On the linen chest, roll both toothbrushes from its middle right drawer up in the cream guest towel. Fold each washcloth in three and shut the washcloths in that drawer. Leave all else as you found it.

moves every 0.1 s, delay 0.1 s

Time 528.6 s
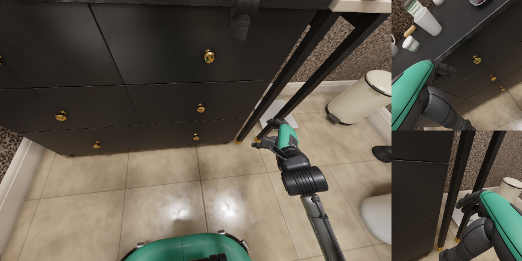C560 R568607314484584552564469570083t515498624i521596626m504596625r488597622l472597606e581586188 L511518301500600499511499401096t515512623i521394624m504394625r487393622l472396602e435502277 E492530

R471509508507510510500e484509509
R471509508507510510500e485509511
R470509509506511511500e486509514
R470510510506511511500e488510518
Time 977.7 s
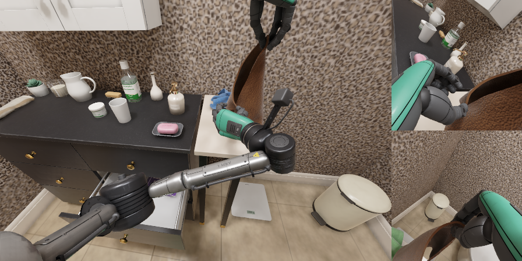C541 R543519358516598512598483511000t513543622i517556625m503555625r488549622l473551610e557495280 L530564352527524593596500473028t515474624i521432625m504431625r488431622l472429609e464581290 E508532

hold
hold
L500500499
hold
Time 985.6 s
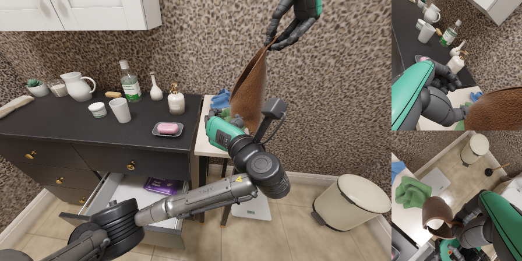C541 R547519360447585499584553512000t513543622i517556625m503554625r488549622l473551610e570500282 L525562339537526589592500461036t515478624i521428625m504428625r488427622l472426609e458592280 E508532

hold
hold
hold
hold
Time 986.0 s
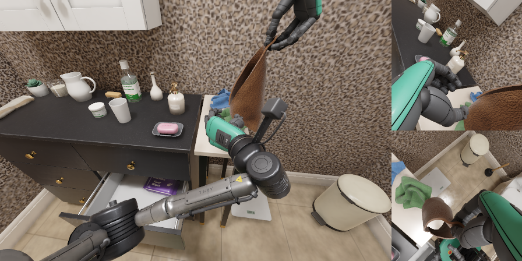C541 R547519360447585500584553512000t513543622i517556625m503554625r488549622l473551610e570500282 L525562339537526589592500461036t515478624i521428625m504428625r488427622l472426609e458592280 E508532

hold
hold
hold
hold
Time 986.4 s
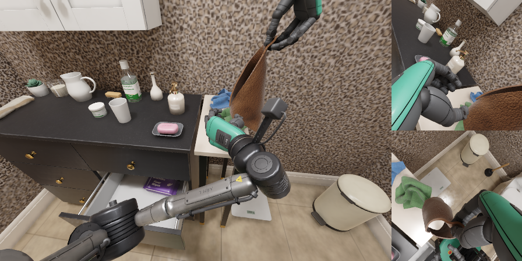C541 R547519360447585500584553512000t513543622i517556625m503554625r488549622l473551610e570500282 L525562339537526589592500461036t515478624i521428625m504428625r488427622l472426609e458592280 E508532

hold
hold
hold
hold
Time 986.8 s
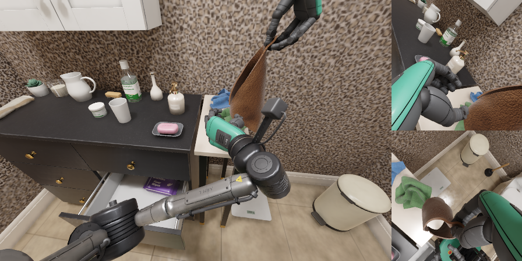C541 R547519360447585500584553512000t513543622i517556625m503554625r488549622l473551610e570500282 L525562339537526589592500461036t515478624i521428625m504428625r488427622l472426609e458592280 E508532

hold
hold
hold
L500500499500501500500
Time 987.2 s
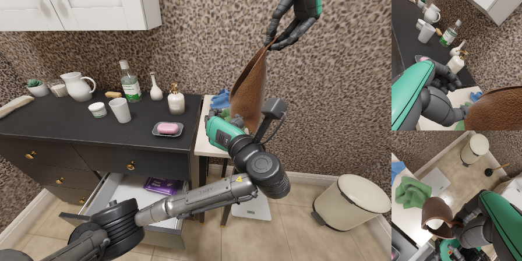C541 R547519360447585500584553512000t513543622i517556625m503554625r488549622l473551610e570500282 L525562339537526589592500461036t515478624i521428625m504428625r488427622l472426609e458592280 E508532

R500500500500500502500 L498500501500502500500
R501500500500500503500 L496500503500504500500
R503500500499499505500 L493500506500506500500
R503500499499499507500 L491500507500508500500i500501500m500501500r500501500
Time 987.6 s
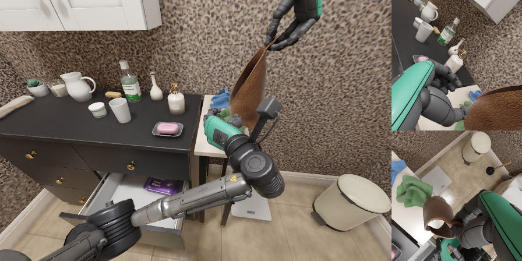C541 R547519360444583499582555512000t513543622i517556625m503554625r488549622l473551610e571501282 L524562340541526587591500458036t515478624i521428625m504428625r488427622l472426609e456592280 E508532

R504501499499499509500 L489500509500510500500
R505501499498499510500 L487500510500512500500t500499500i501500500m499500500l500501500e467500501
R505501500498499510500e503502500 L487501510500513500500i500501500m500501500
R504501500498499510500 L486501511500513500500i499500500m500501500r500501500
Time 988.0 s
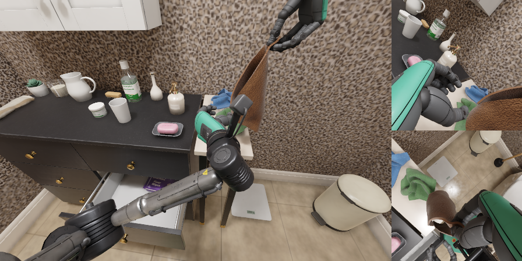C541 R549519360434575496574566511000t513543622i517556625m503554625r488549622l473551610e573502282 L520562344554526580583500444035t515478624i521428625m504428625r488428622l472426609e445593280 E508532

R505500500499500510500 L486501511500513500500t501495500i499502500
R505501499499499510500 L487500510501512500500t500499500i500499500l500501500
R505501499499499509500 L489500509500511501500i501501500
R504501499499499508500 L490500508500510500500
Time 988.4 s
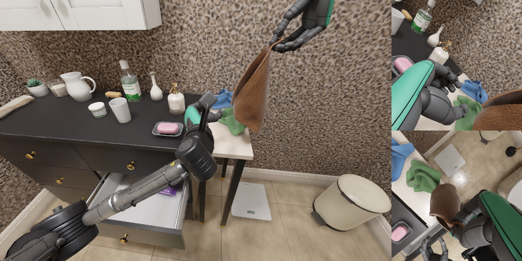C541 R550519360424565494564576511000t513543622i517556625m503554625r488549622l473551610e576504282 L515563348567526569572500430031t515475624i521429625m504429625r488429622l472427609e431592278 E508532

R502501500499500506500 L492500506500507500500i500501500
R501500500499500504500 L494500504500505500500
R501500499
hold
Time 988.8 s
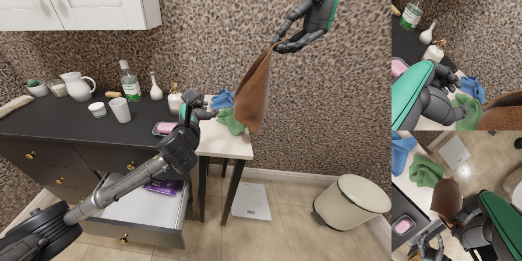C541 R551519360419559493558581510000t513543622i517556625m503554625r488549622l473551610e577505282 L512563350574526562565500424032t515476624i521430625m504429625r488429622l472427609e422590277 E508532

hold
hold
hold
hold
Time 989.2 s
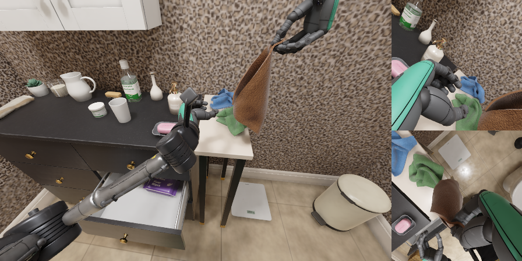C541 R551520360419559493558581510000t513543622i517556625m503554625r488549622l473551610e577505282 L512563350574526562565500424032t515476624i521430625m504429625r488429622l472427609e422590277 E508532

hold
hold
hold
L502499501m500501500r500501500
L504498503501499500500e504498504
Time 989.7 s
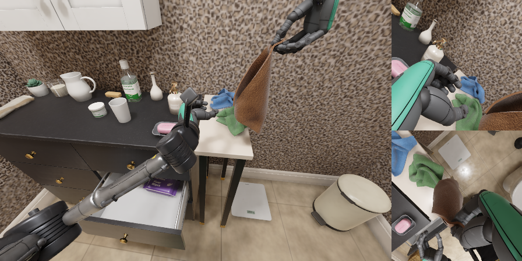C541 R551520360419559493558581510000t513543622i517556625m503554625r488549622l473551610e577505282 L512563350574526562565500424032t515476624i521430625m504429625r488429622l472427609e422590277 E508532

L506497506501498499500e508498506
L508496508501497499500l500501500
L511495509501497499500t500499500i500501500
L512495509501496499500i500499500
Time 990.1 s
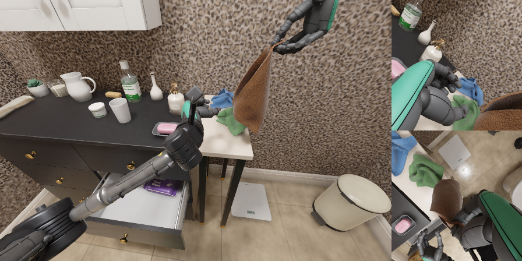C541 R551520360420559493558581510000t513543622i517556625m503554625r488549622l473551610e577505282 L515562352572525564566500425032t515476624i521430625m504430625r488430622l472427609e425589279 E508532

L512496509502496498500i500501500
L513497510502496498500
L513499510501497499500
L513499510501498499500
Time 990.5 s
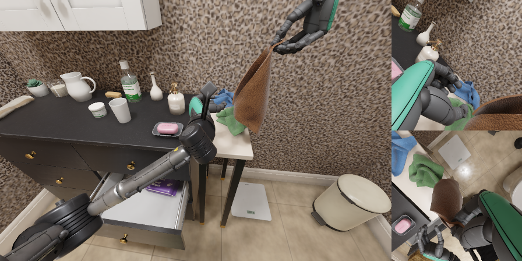C541 R551520360420559493558581510000t513543622i517556625m503554625r488549622l473551610e577505282 L520560357569522569570500429030t515476624i521430625m504430625r488430622l472428609e433590282 E508532

L513500510
L513500511500499500500e513495508
L512501511
L512502510
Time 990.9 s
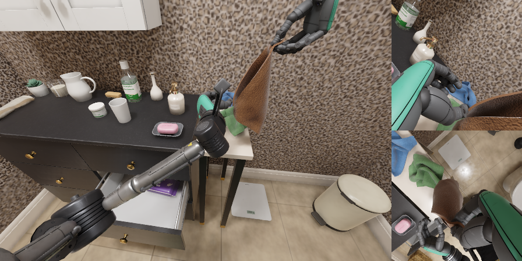C541 R551520360420559493558581510000t513543622i517556625m503554625r488549622l473551610e577505282 L525560361568521570572500431030t515476624i521431625m504430625r488430622l472428609e440589284 E508532

L511503509
L509504508
L506504506
L504503504
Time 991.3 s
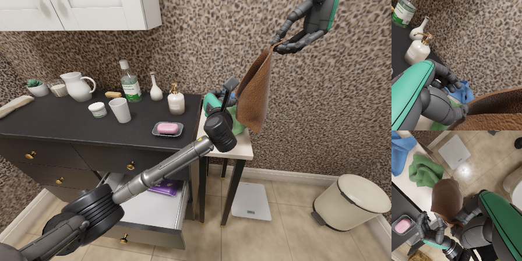C541 R551520360420559493558581510000t513543622i517556625m503554625r488549622l473551610e577505282 L530561365568521571572500431030t515476624i521431625m504430625r488430622l472428609e444588286 E508532

hold
hold
hold
hold
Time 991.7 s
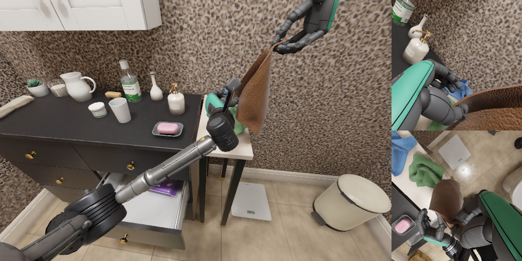C541 R551520360419559493558581510000t513543622i517556625m503554625r488549622l473551610e577505282 L531562366568521571572500431030t515476624i521431625m504430625r488430622l472428609e445587286 E508532

L500500500
hold
hold
hold
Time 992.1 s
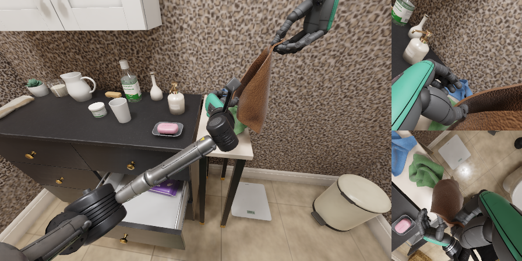C541 R551520360419559493558581510000t513543622i517556625m503554625r488549622l473551610e577505282 L531562366568521571572500431030t515476624i521431625m504430625r488430622l472428609e445587286 E508532

hold
hold
hold
hold
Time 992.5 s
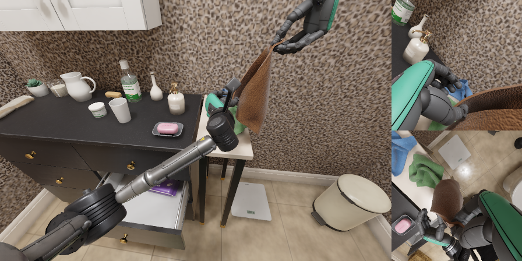C541 R551520360419559493558581510000t513543622i517556625m503554625r488549622l473551610e577505282 L531562366568521571572500431030t515476624i521431625m504430625r488430622l472428609e445587286 E508532

hold
hold
hold
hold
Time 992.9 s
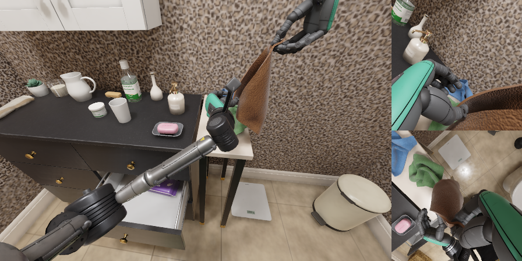C541 R551520360419559493558581510000t513543622i517556625m503554625r488549622l473551610e577505282 L531562366568521571572500431030t515476624i521431625m504430625r488430622l472428609e445587286 E508532

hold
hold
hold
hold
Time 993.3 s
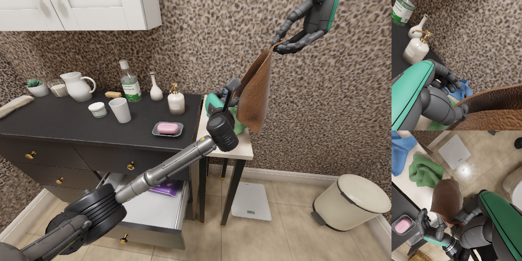C541 R551520360419559493558581510000t513543622i517556625m503554625r488549622l473551610e577505282 L531562366568521571572500431030t515476624i521431625m504430625r488430622l472428609e445587286 E508532

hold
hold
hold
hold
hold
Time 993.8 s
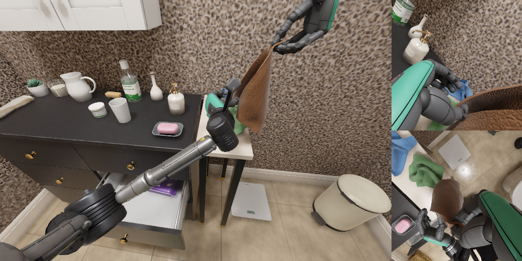C541 R551520360419559493558581510000t513543622i517556625m503554625r488549622l473551610e577505282 L531562366568521571572500431030t515476624i521431625m504430625r488430622l472428609e445587286 E508532

L502500499t500498500i500501500m500502500r500502500l500502500
L504500500t500497500m500501500r500506500l500506500
L505500500t501487497i500506499m500503499
L504500500t500496500i500504500m500504500
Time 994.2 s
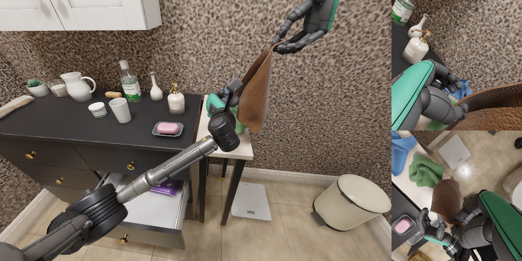C541 R551520360420559493558581510000t513543622i517556625m503554625r488549622l473551610e577505282 L532563366568521571572500431027t515473624i521432625m504432625r488434622l472432609e446587286 E508532

L503500499t500497500i500509500m500510500r500506500l501506500
L503500499i500503500
Lt500498500i500505500m500505500r500505500l500505500
Lt500497500i500503500m500502500
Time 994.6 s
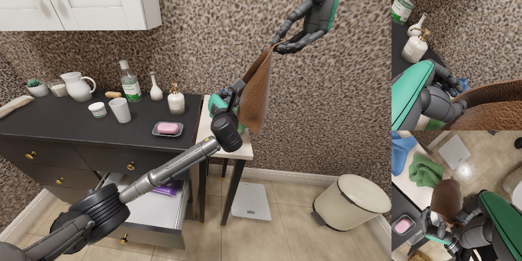C541 R551520360420559493558581510000t513543622i517556625m503554625r488549622l473551610e577505282 L534563366568521571572500431013t515468624i521439625m504441625r488440622l473438609e447587286 E508532

Lm500501500
Lt500497500i500505500m500505500r500506500l500506500
Lt499497500
Lt499496500i500505500m500505500r500506500l500506500
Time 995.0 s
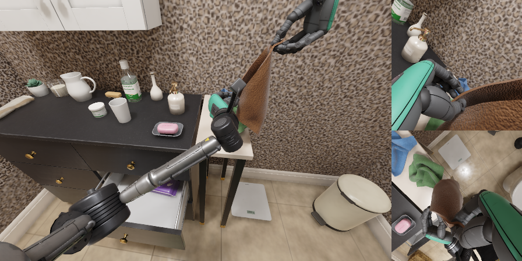C541 R551520360419559493558581510000t513543622i517556625m503554625r488549622l473551610e577505282 L534563366568521571572500431006t516465624i521444625m504444625r488444622l472443610e448587286 E508532

Li500505500m500505500r500506500l500506500
Lt500496500i500505500m500505500r500506500l500506500
Lt500495500i500506499m500505500
Li500506498m500505499
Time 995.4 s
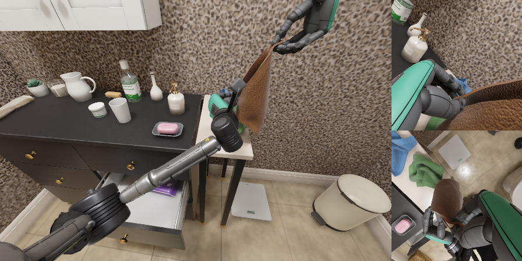C541 R551520360419559493558581510000t513543622i517556625m503554625r488549622l473551610e577505282 L534563366568521571572500431000t515464625i521448626m504449626r488452622l472450610e448587286 E508532

Lt501492498m500503498
L500499500t502479492i498512495m501507496
Lt504469486i498517492m501510494
Lt504466483i498520491m501511494
Lt505467484
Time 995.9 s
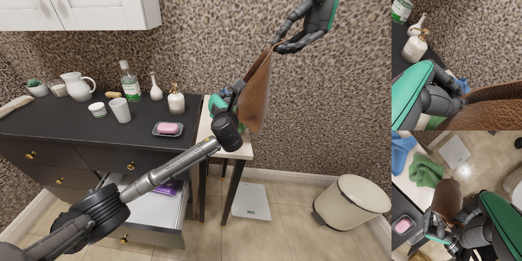C541 R551520360419559493558581510000t513543622i517556625m503554625r488549622l473551610e577505282 L534563366568521571572500431000t514462625i520449626m504450626r488453622l472451610e448587286 E508532

hold
hold
hold
hold
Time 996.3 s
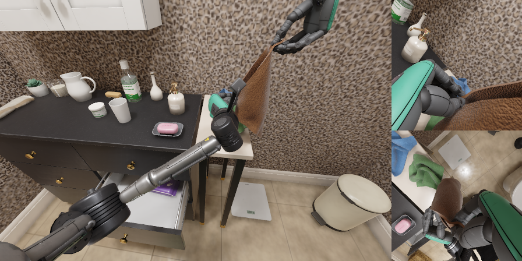C541 R551520360419559493558581510000t513543622i517556625m503554625r488549622l473551610e577505282 L534563366568521571572500431000t514462625i520450625m503450626r488453622l472451610e448587286 E508532

hold
hold
hold
hold
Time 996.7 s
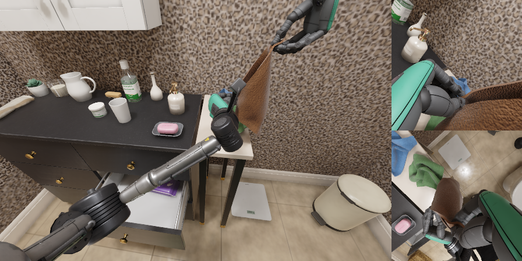C541 R551520360419559493558581510000t513543622i517556625m503554625r488549622l473551610e577505282 L534563366568521571572500431000t514462625i520450625m503450626r488453622l472451610e448587286 E508532

hold
hold
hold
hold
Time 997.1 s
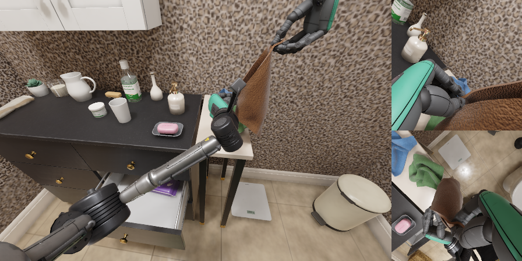C541 R551520360419559493558581510000t513543622i517556625m503554625r488549622l473551610e577505282 L534563366568521571572500431000t514462625i520450625m503450626r488453622l472451610e448587286 E508532

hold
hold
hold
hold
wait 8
